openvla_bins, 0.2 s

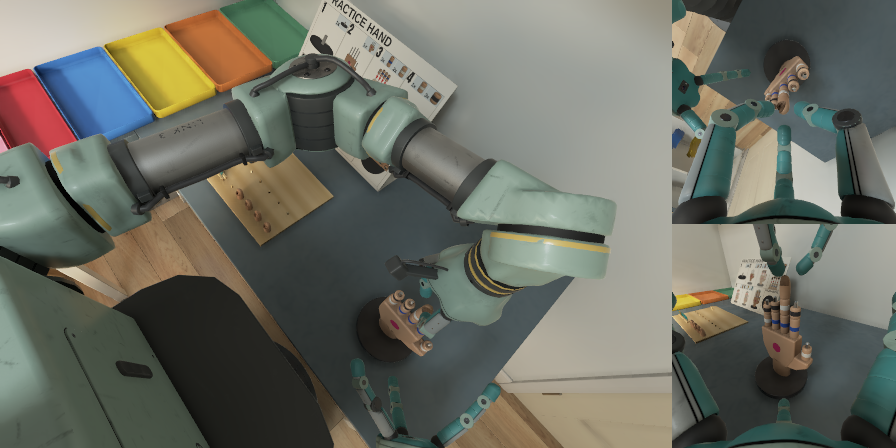R 119 224 496, 16 -87 47, 79 40 46, 142, tips 0 -109 127, 96 55 129, -96 55 129. L 144 118 467, -11 47 88, -38 -84 40, 27, tips 0 22 146, 19 -10 146, -19 -10 146. Base. Camera 690, 11 -46 -88

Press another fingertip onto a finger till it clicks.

128 128 128 128 128 128 255 128 128 128 128 128 128 128 128 128 120 110 122 128 127 126 48 128 128 128 128 128 128 128 128 128 128 128 128
